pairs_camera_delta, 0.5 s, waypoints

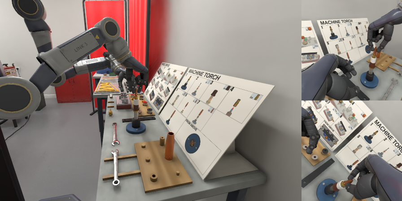R -60 -44 587, -4 95 32, 86 -13 49, 0, tips 14 36 124, 16 57 125, 6 45 72, -10 41 65, -21 40 58. L -126 -59 725, 0 92 -40, -97 10 22, 25, tips 15 -27 124, 23 -67 126, 6 -67 126, -10 -40 66, -21 -40 59. Base. Camera 328, 4 -95 -32

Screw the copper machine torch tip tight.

R: position x=-1 y=+0 z=+0 grip=+1 thumb thumb_x=-9 thumb_y=+1 thumb_z=+0 index index_x=+10 index_y=+1 index_z=+0 middle middle_x=+0 middle_y=+0 middle_z=-1 ring ring_x=+0 ring_y=+0 ring_z=+0 little little_x=+0 little_y=+0 little_z=+0 | L: position x=+0 y=+0 z=+0 thumb thumb_x=+0 thumb_y=+1 thumb_z=+0 ring ring_x=+0 ring_y=+0 ring_z=+0 little little_x=+0 little_y=+0 little_z=+0
